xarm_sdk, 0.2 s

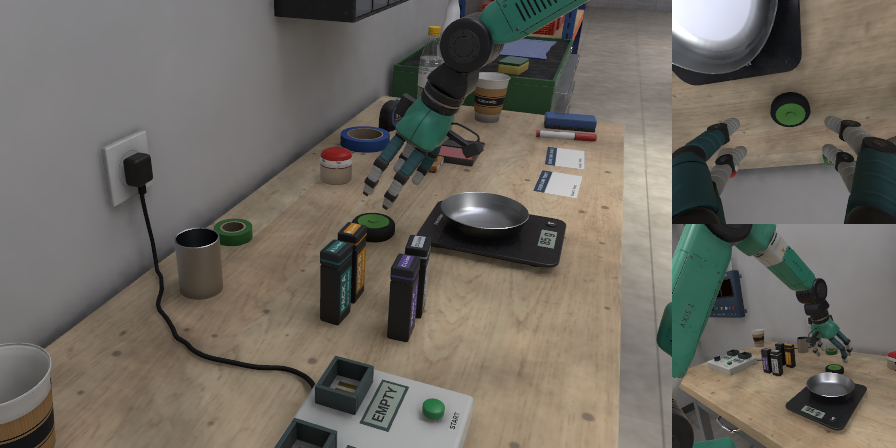R 400 -436 93, 25 -33 -91, 79 61 0, 94, tips 18 -57 147, 18 53 147, -18 54 147, -18 -54 147. Camera 851 391 484, -35 -82 -44, -92 38 1
arm.set_servo_cartesian([399.8, -436.4, 93.3, 180.0, 24.3, 127.6])
arm.set_gripper_position(637)
arm.move_thumb(18.5, -57.0, 147.0)
arm.move_index(18.4, 53.5, 146.6)
arm.move_middle(-18.4, 53.8, 146.7)
arm.move_ring(-18.4, -53.5, 146.7)

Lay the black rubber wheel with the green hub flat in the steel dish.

arm.set_servo_cartesian([420.3, -447.4, 82.1, 179.9, 25.4, 128.6])
arm.set_gripper_position(598)
arm.move_thumb(18.5, -55.4, 147.0)
arm.move_index(18.4, 43.5, 146.6)
arm.move_middle(-18.4, 43.9, 146.7)
arm.move_ring(-18.4, -44.0, 146.7)
